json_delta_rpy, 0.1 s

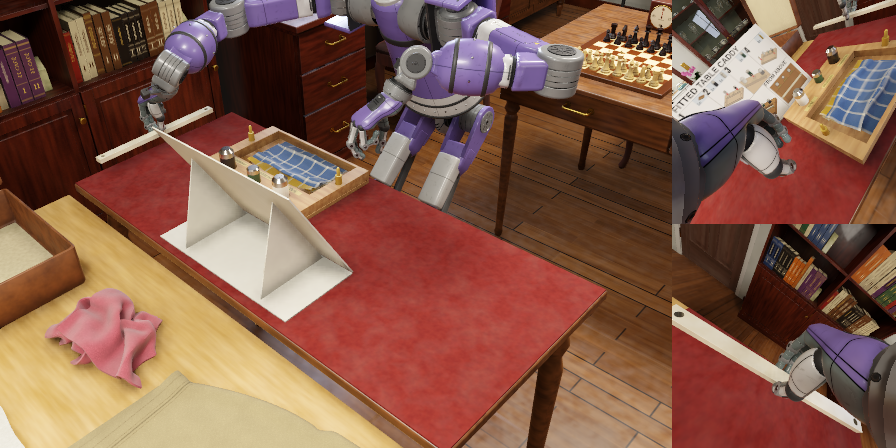R 622 -362 82, 0 0 -100, 3 -100 0, 18, tips 15 28 125, 24 60 125, 6 61 125, -10 43 56. L 423 220 152, 0 0 -100, -90 43 0, 28, tips 15 -25 124, 23 -68 125, 7 -68 125, -10 -40 66. Base. Camera 1399 1148 935, -55 -59 -59, -71 70 -5

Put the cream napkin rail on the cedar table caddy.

{"right": {"position": {"x": -5.1, "y": 9.9, "z": 11.8}, "rotation": {"roll": 0.0, "pitch": -0.1, "yaw": 2.8}, "grip": 0.03}}
